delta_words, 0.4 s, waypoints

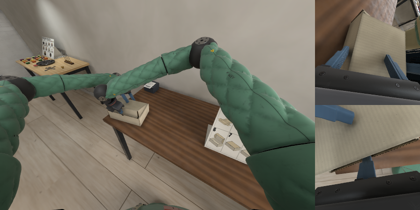R -249 515 503, 14 95 28, 89 0 -46, 0. L -207 522 633, 55 60 -58, -27 -53 -80, 90. Base. Head 0 41. Camera 624, 0 67 74, 100 0 0

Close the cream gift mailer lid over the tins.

R left 1 down 7 near 2 tipaway 0 L left 1 down 2 near 1 tipaway 2 close 1 B500500500 E502500
